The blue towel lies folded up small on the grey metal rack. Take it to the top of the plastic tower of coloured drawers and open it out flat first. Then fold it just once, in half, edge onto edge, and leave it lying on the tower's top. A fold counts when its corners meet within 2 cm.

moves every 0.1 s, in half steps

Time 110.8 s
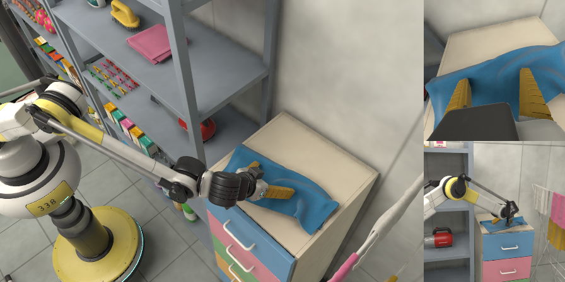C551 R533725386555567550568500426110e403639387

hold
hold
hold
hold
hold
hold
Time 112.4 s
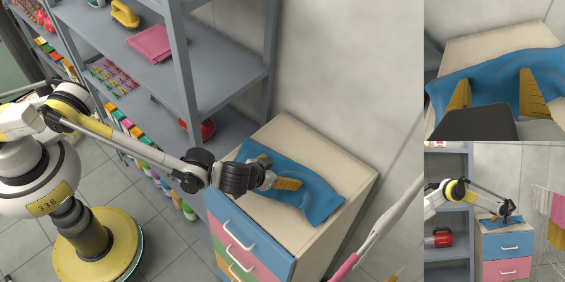C551 R540725393555567549567500425110e406643390

R522502519500502498500
R522502519
R521502521500502500500
R521502521
R518502519500502500500
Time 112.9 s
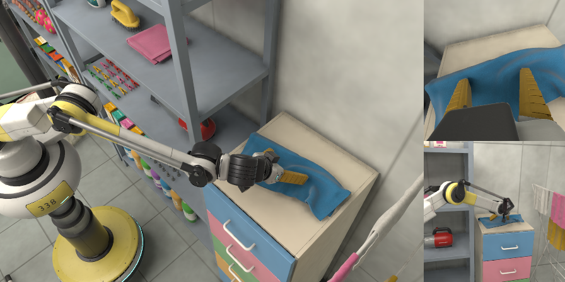C551 R545725398556567549566500424110e408646393

R514502514
R511502512
R509504507
R505502505500502500500
hold
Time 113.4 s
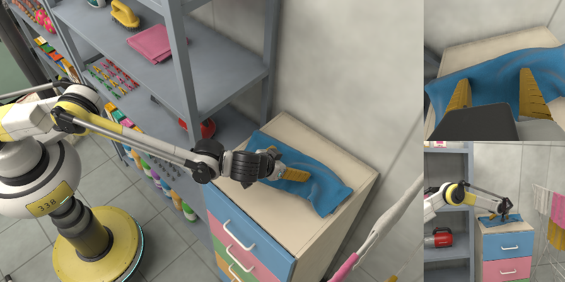C551 R547725400556567548565500424110e409648394

hold
hold
R504502503
R505502505
R509502509
R513502512
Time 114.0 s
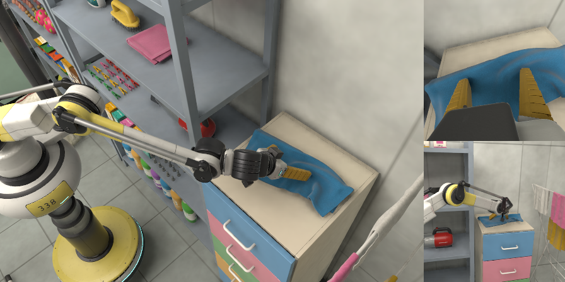C551 R548725401557567548564500424110e409649394

R516502514500502498500
R518502517
R519502521500502500500
R519504521500502500500
R519502521
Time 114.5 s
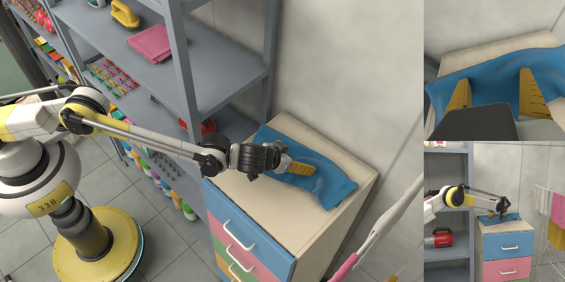C551 R553725406558567547563500423110e411652397

R519502521500504500500
R521504521
R521502521
R521502521500502498500
R521502521
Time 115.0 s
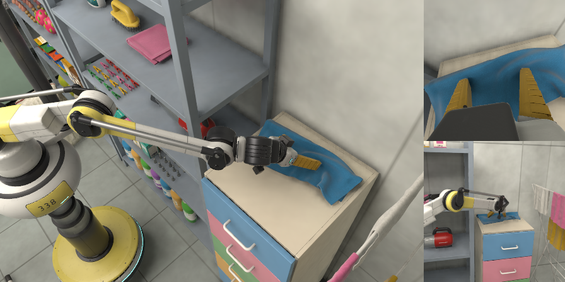C551 R558725411559567546562500421110e413658399

R518502519500502498500
R516504516
R513502512500502500500
R511502510500502500500
R507504507
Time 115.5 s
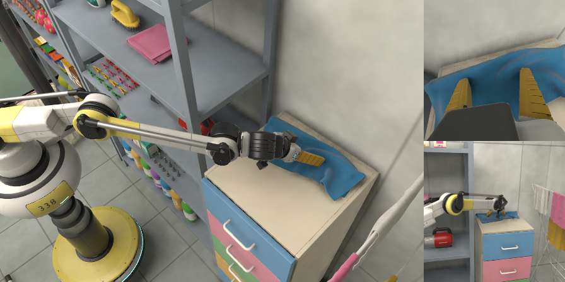C551 R561725414559567545560500420110e415663401

hold
R502502502
hold
R500500500
R500498500
R500492500
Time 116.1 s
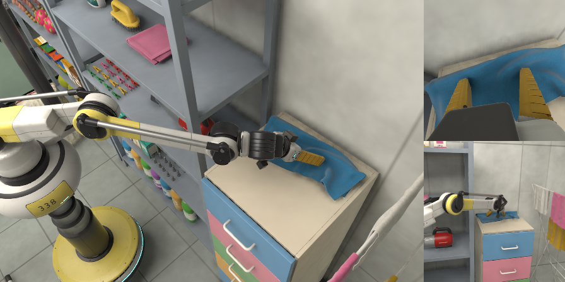C551 R561724414559567545560500420110e414662401

R498484498
R497476495500502502500
R493470491497500504500
R487466488495498503500
R482466483495498505500
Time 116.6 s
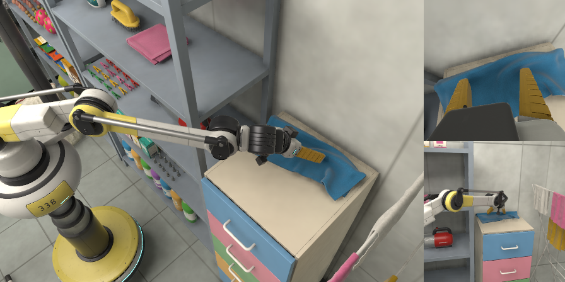C551 R560718413558569544561500420110e413657401

R478470481495496507500
R479474477493494509500
R475476472493492509500
R474476470493492509500
R474478470493494509500
